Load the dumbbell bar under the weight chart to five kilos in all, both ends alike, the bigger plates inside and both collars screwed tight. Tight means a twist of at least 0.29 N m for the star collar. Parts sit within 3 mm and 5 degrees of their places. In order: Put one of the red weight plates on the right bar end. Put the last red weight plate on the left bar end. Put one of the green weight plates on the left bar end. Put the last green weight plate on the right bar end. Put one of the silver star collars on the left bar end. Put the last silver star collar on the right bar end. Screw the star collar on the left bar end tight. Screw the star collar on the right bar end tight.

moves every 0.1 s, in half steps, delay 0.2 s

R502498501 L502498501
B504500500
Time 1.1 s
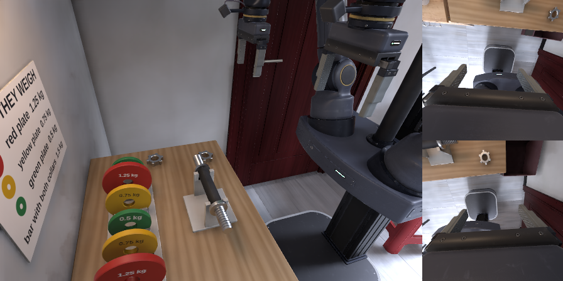C534 R525552425500600500471500596110e587484473 L558543351500600500471500596110e633482328

B515501500
B530503501
B545504502
B555505502
B561505502
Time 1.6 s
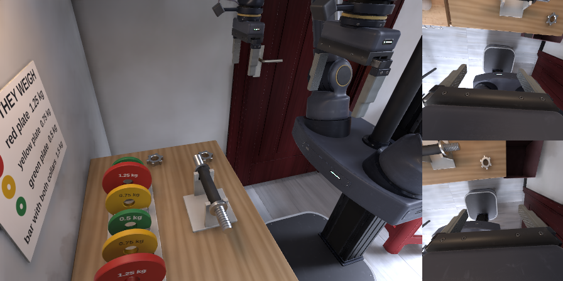C534 R518552422500600500471500596110e581484471 L552543348500600500471500596110e628482326

B562505502
B557505502
L508498502 B551505501
B539504501
B523502501
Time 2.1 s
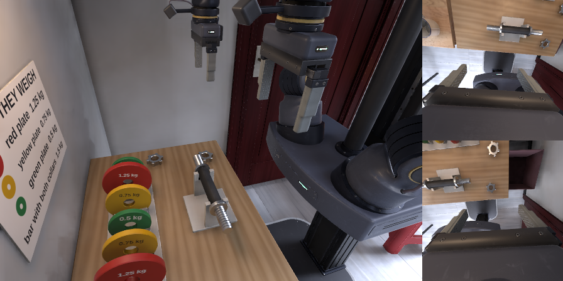C534 R489552410500600500470500595110e553484459 L523543336500600500470500595110e601482315

hold
hold
hold
hold
hold
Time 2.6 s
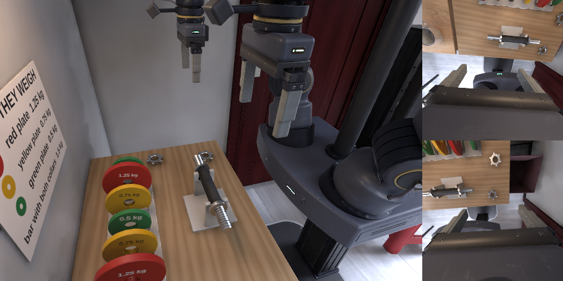C534 R483551407500600500470500595110e544484455 L517543333500600500470500595110e592482310

hold
hold
R487514481500500500460 L481518486500500500460
R468532461500500500460 L454540472500500500460
R450548442500500500460 L431558459500500500460
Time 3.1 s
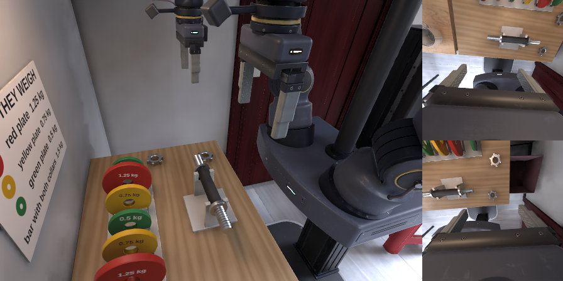C534 R482552407500600500470500595110e543484455 L516544332500600500470500595110e591482311

R447550439500500500460 L427560458500500500460
R446554434500500500460 L428564456499500502460
R448552437499500502463 L429564456499500502467
R448552437 L429562456
R448552437 L428562456
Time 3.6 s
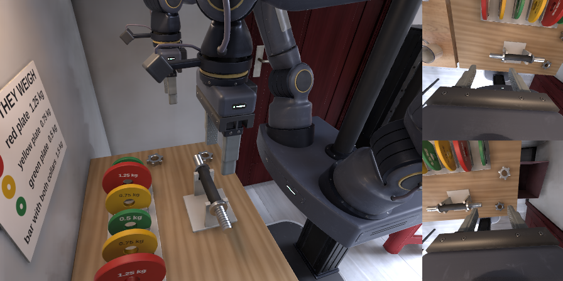C534 R469565391501600500470500595056e526488445 L498559322501600500470500595068e576483312

R446552436 L426562455
R446552436 L426564455
R446554434 L426564455
R446554434 L428564456
R449556439 L429564458
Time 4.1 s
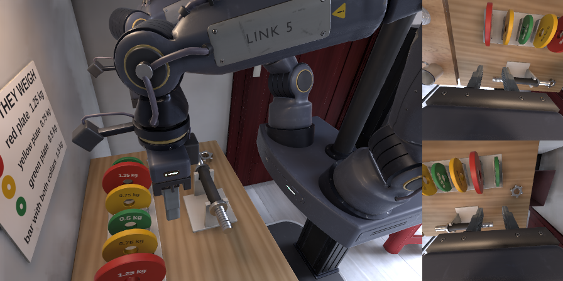C534 R455579375500600500470500595041e509497430 L479576310501600500470500595040e555491311

R455558447 L435566460
R470560466 L454568472
R485560481 L473568484
R495552494 L491558495
R500538500 L498542499
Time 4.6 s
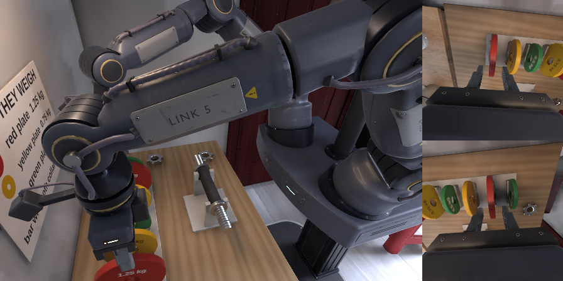C534 R443594362500600501470500595041e497512415 L463593301501600500470500595040e537506308

R501522502 L502522501
hold
hold
L501498502
hold
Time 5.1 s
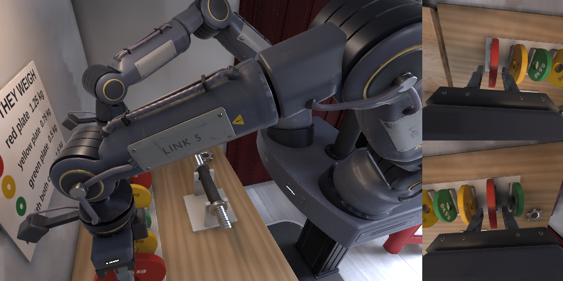C534 R443601361500600500470500595041e495515414 L462601300500600500470500595040e534510307

hold
R504496501
L503498503
hold
hold
hold
R502498501500500500460 L502498501500500500460
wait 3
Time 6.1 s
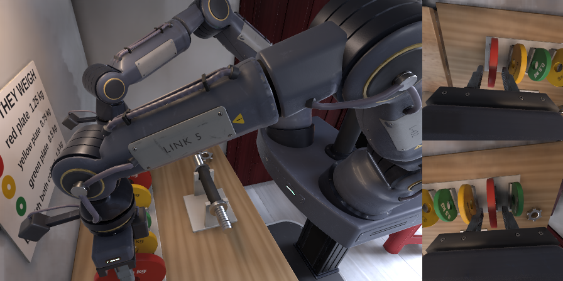C534 R443601361500600500470500595041e495515414 L462601300500600500470500595040e534510307

hold
hold
hold
hold
R502482501 L501484502
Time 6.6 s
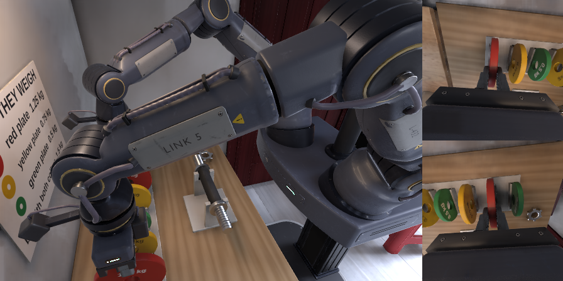C534 R443601361500600500470500595015e495515414 L462601300500600500470500595015e534510307

R502454501 L501460502
R517424505 L513436506499500502500
R544406513 L532422511
R571412527e543438546 L561436520
R587436538 L579466527
R581472557 L592494535
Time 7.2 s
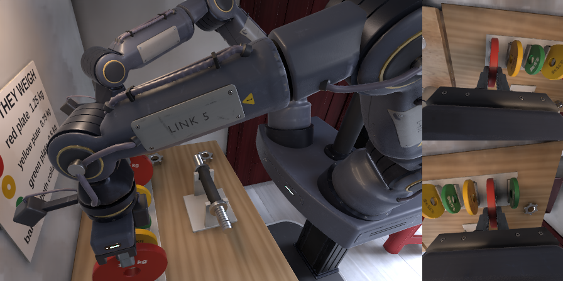C534 R446590362500600500470500595015e499509417 L465593301500600500470500595015e538504308

R560510578 L596506536
R545534588 L594506536
R555542581 L592508535
R578536562 L591512537
R593524540 L587512536
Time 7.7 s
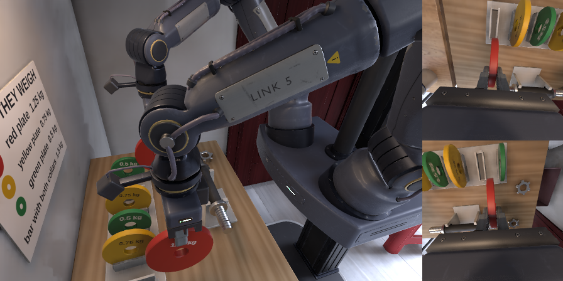C534 R463587377499600500470500595015e511496432 L487591309499600500470500595015e555492309

R590516526 L578510531
R578510519 L564508525
R554506514 L543504517
R526498505 L520498510
hold
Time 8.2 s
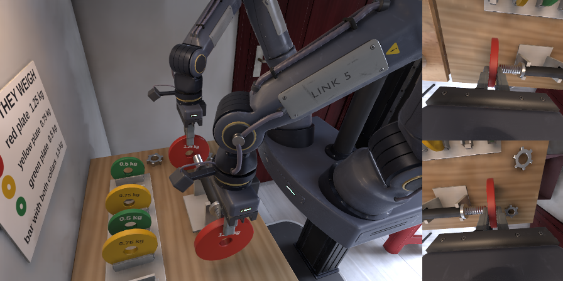C534 R484596388500600500470500595015e520490440 L507596317500600500470500595015e567487310

hold
hold
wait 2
L502492499
hold
hold
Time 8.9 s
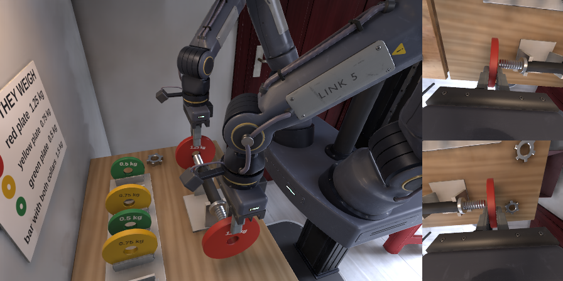C534 R487597389500600500470500595015e521490440 L509597319500600500470500595015e568486310

hold
R503492497 L503490505
R504492493 L502490509
R505492491 L499492512
R507492490 L498492514
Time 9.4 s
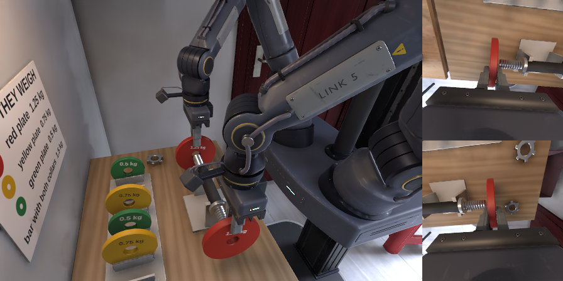C534 R487597388500600500470500595015e521490440 L509597319500600500470500595015e568486310

R508492488 L497492516
R507492483 L497490518
R509490478 L495492524
R510490472 L493492529
R513492468 L492492533
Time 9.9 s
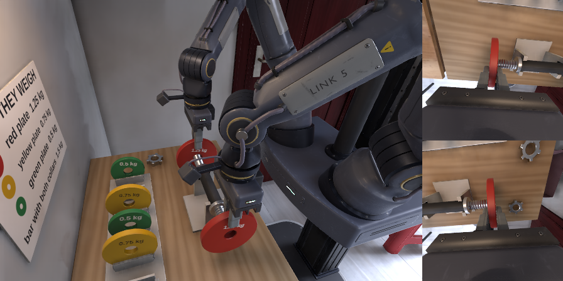C534 R488597385500600500470500595015e520490438 L508597322500600500470500595015e566486311

R514492467 L492490535
R514492467 L492490535
R513492469 L492492533
R512492472 L493492529
R510490480 L496492522
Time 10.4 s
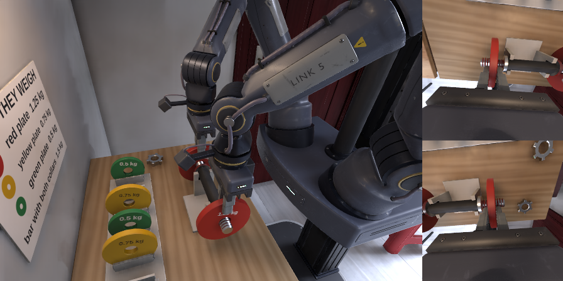C534 R491597376500600500470500595015e519491433 L506597331500600500470500595015e563487314

R507490490 L498490514
hold
hold
hold
R502500501500500500521 L504500501500500500521
hold
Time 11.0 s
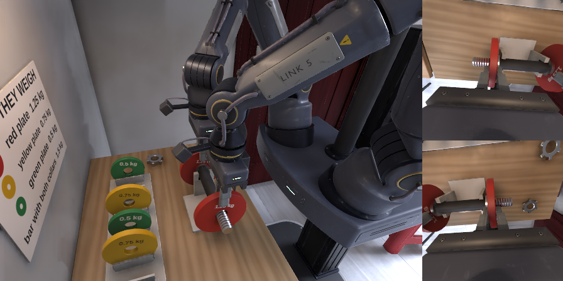C534 R492597373500600500470500595015e518491430 L504597335500600500470500595015e561487316

hold
hold
hold
hold
R502480501 L502482499
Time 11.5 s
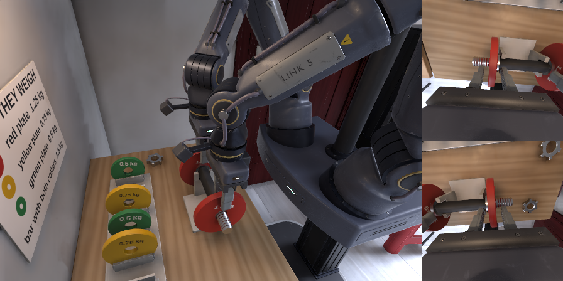C534 R492597373500600500470500595036e518491429 L504597335500600500470500595036e561487316

R501450502 L500450500
R482434503 L482436499
R451448504 L452448499
R417478507 L423476494500500500500
R402506509 L406504493
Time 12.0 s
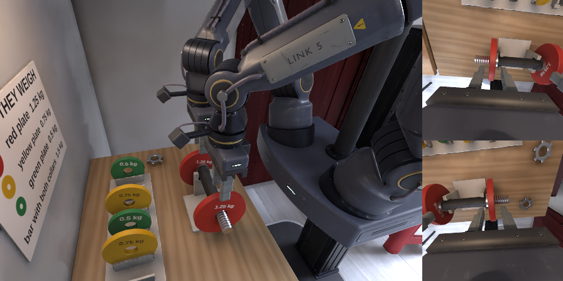C534 R490588373499600500470500595036e521489432 L502588334500600500470500595036e565486316

R400522508e443538488 L402520492
R400524508 L404524495
R400526508 L404524495
R400526508 L402526492
R400528508 L402528492
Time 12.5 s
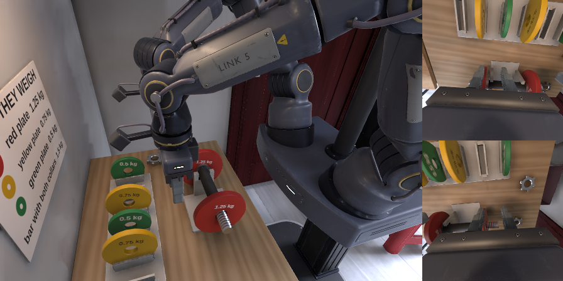C534 R464591374500600500470500595036e510497430 L478591333501600500470500595036e547494319

R402528509 L406532493
R419538507 L422540496
R448552506 L453552497
R477556501 L480554498
R492550500 L494548498
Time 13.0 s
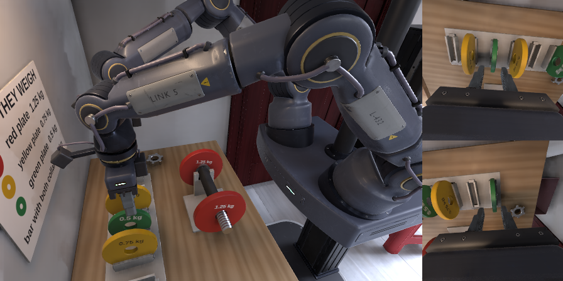C534 R440600376501600500470500595036e496511425 L454600331501600500470500595036e528510322

R498532499 L500530500
L504514499
hold
R504498499
hold
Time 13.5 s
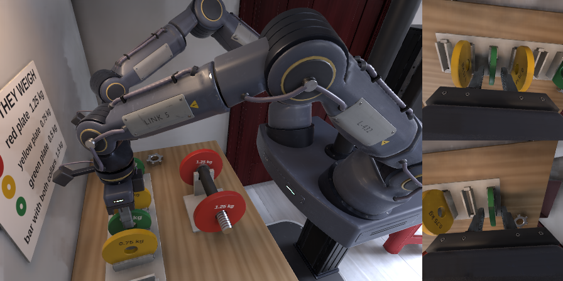C534 R438609377500600500470500595036e492517423 L453609331500600500470500595036e524516322

hold
hold
R502498501500498500464 L502498501500500500464
hold
hold
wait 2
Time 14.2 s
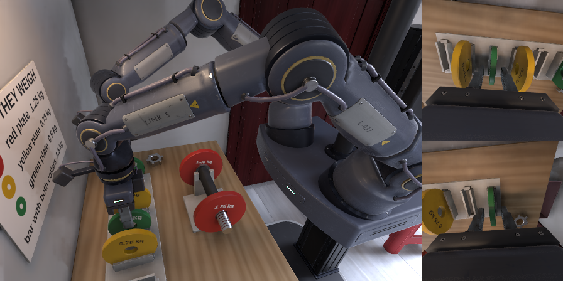C534 R438609376500600500469500595036e492517423 L453609331500600500470500595032e524516322

hold
hold
hold
R502494501 L502492501
R502478501 L502466501
R502458501 L502434501
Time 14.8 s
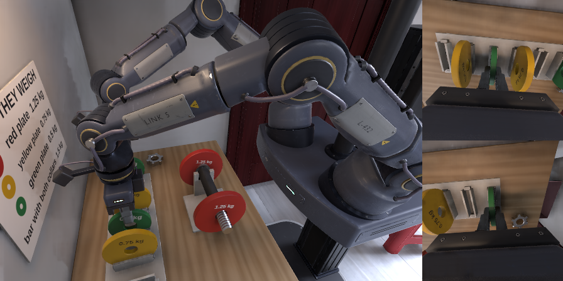C534 R438609376500600500469500595011e492517423 L453609331500600500470500595011e524516322

R506436500 L506400502
R515428505 L513384504
R536438511 L521380500
R558454517 L533388493
R572476519 L558428473
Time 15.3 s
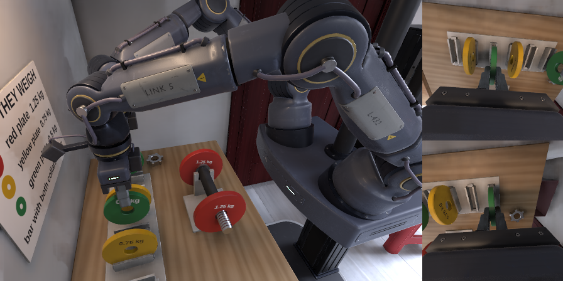C534 R439599377500600500469500595011e496512424 L454592331500600500470500595011e529510323

R575488520e534464535 L581464451
R578500519 L592498435
R577504516 L592516435
R578508517 L596530443
R577510516 L598536456
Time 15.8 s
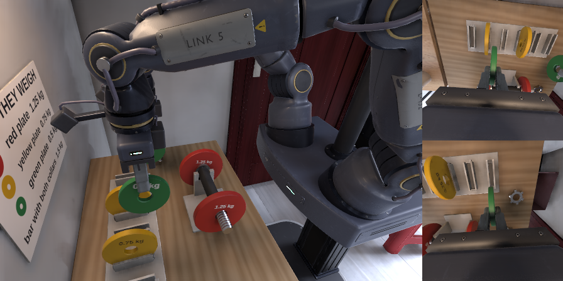C534 R456594382499600500469500595011e505500432 L469577323500600500470500595011e545496317

R576512518 L599544477
R576514518 L597554497
R570514516 L591558516
R563514514 L584558527
R551510511 L571550527
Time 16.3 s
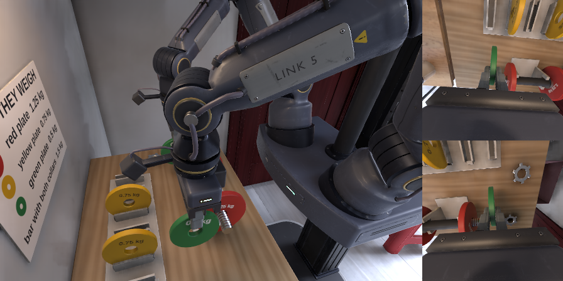C534 R475598386500600500469500595011e514494437 L493589313499600500470500595011e561489310

R543508509 L556540523
R526502505 L532520513
R510498503
L502496501
hold
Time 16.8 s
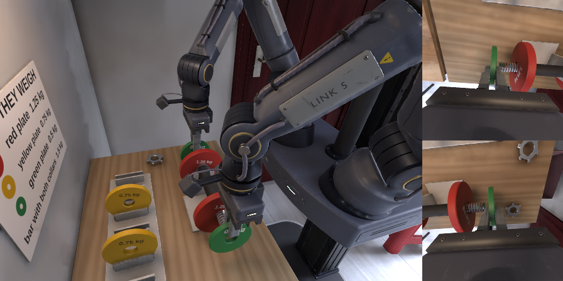C534 R487601388500600500469500595011e519491438 L509601319500600500470500595011e565487310

hold
R503496497 L501496504
R505496491498502499500 L500496508
R505496489 L499496512
R505496489 L499496512
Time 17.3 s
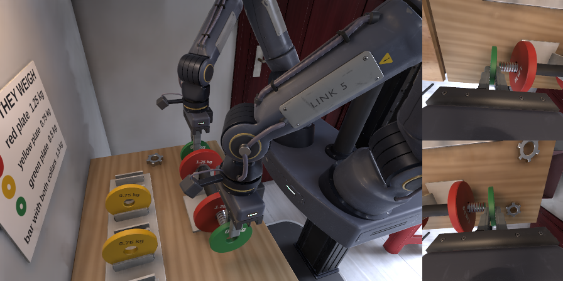C534 R487601388500600500469500595011e518491438 L509601319500600500470500595011e564487310

R505496489 L499496512
R505496489 L499496512
R505496489 L499496512
R505496489 L499496512
R505496489 L499494512
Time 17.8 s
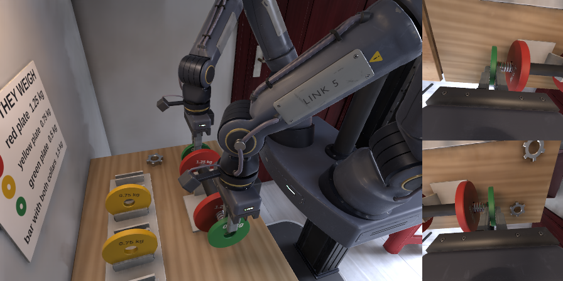C534 R488601385500600500470500595011e518491437 L508601322500600500470500595011e563487311

R505496489 L498494514
R505496489 L499496512
R505496489 L499496512
R505496489 L499496512
R505496489 L499496512
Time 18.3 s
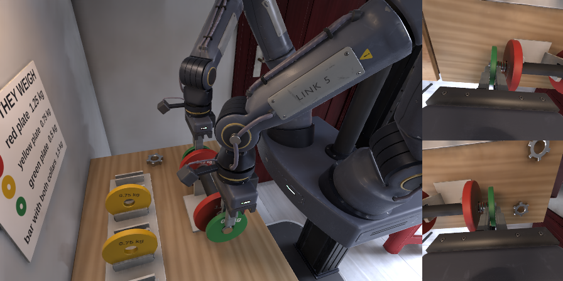C534 R489601382500600500470500595011e517492435 L507601325500600500470500595011e562488313

R507496492 L499496510
hold
hold
hold
R501498502500500500515 L502500501500498500514
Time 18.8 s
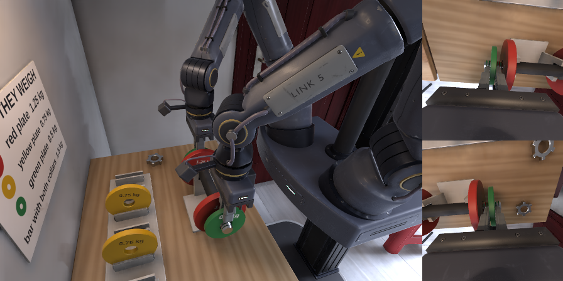C534 R490601380500600499470501595011e517492433 L507601327500600500470500595011e561488314

R501498502500500500506 L502500501500498500506
hold
R502496501
hold
hold
R502496501 L502494501
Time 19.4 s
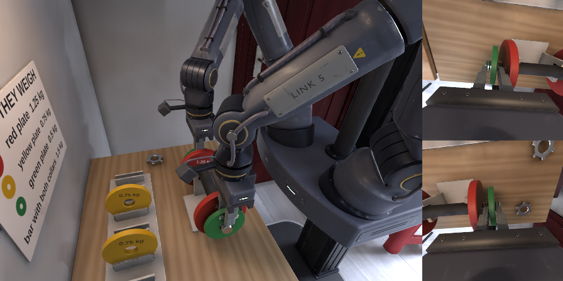C534 R490601380500600499470501595017e517492433 L507601327500600500469500595021e561488314

R502476501 L502474501
R502452501 L502452501
R502438501 L502440501
R502442501 L502444501
R502464501 L502464501
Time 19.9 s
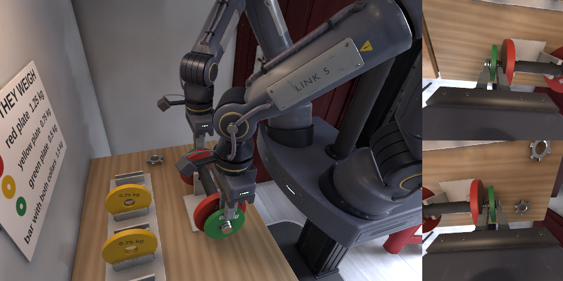C534 R490597380500600499470501595017e519490435 L507597327500600500469500595017e564486313

hold
hold
hold
hold
hold
